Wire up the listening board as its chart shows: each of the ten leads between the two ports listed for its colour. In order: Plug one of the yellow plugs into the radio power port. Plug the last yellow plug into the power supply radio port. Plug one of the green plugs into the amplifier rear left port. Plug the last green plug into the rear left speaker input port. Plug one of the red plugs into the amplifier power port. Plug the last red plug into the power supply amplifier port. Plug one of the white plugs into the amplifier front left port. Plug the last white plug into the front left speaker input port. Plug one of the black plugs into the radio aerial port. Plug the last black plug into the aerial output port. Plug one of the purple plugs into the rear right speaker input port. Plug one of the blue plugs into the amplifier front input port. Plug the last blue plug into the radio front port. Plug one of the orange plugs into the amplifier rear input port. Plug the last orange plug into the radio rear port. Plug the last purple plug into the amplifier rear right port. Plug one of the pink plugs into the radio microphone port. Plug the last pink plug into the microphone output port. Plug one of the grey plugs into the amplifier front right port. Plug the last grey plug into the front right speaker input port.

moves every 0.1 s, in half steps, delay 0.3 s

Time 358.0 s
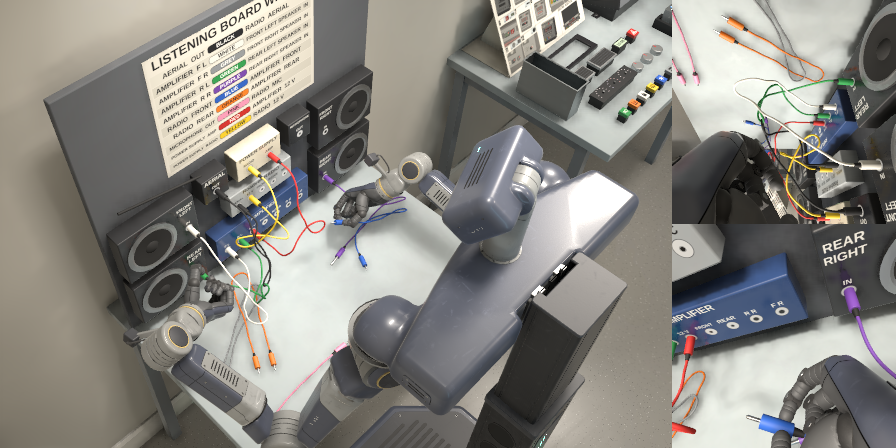C553 R509870526450554432451547574001t518534606i520556608m507545562r490543556l478542550e607857496 L444817454502488599461409490013t518472606i518433608m507456574r490460566l479461559e486847378

R479494496469522496500
R477498497469522496500
R477500497471524497500
R479500496471524497500
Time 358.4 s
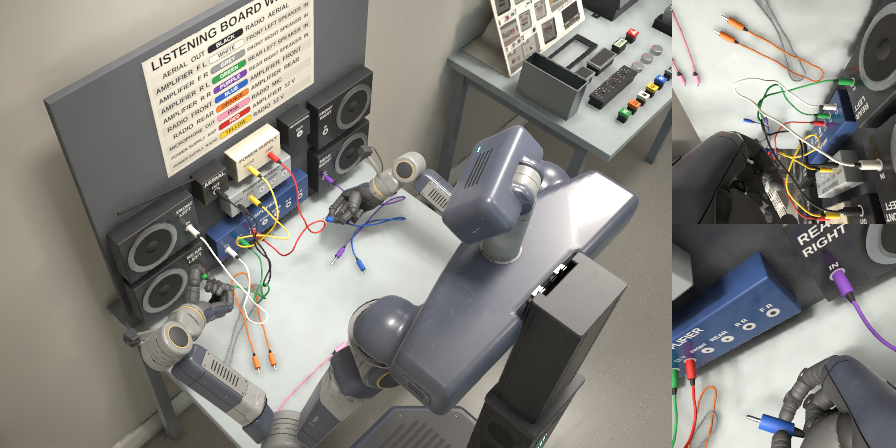C553 R504868525439540432466564569001t518534606i520556608m507545562r490543556l478542550e605857497 L444817454502488599461409490013t518472606i518433608m507456574r490460566l479461559e486847378

R479502496471524497500
R479504496471522497500e495498505
R479506494471522497500e495498505
R479506496471524497500
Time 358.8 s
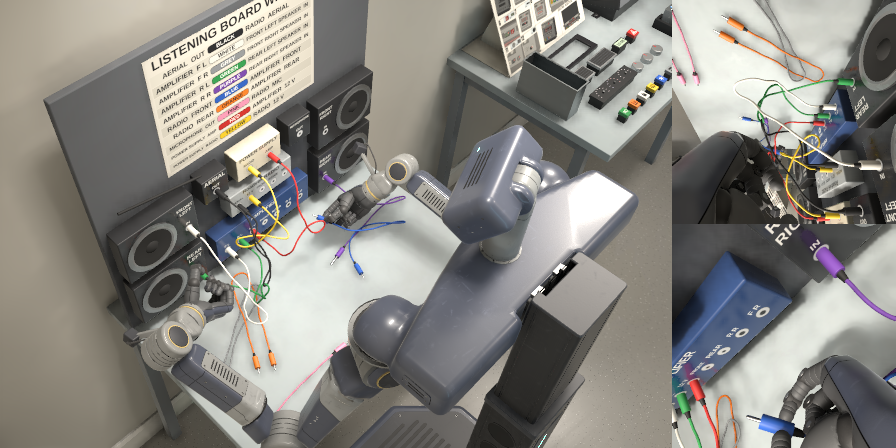C553 R499868525428527436479579557001t518534606i520556608m507545562r490543556l478542550e603857498 L444817454502488599461409490013t518472606i518433608m507456574r490460566l479461559e486847378

R479504494469524498500
R479504494469522498500
R479504494471522497500
R479504494471524497500
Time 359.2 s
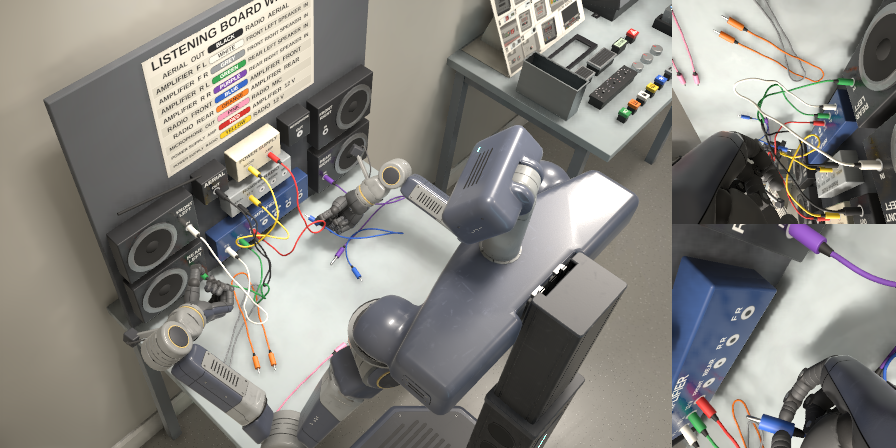C553 R493868524418516445490591541001t518534606i520556608m507545562r490543556l478542550e601857498 L444817454502488599461409490013t518472606i518433608m507456574r490460566l479461559e486847378

R479506494471524495500
R479506494471522495500
R475506493471522497500
R460508489478518499500
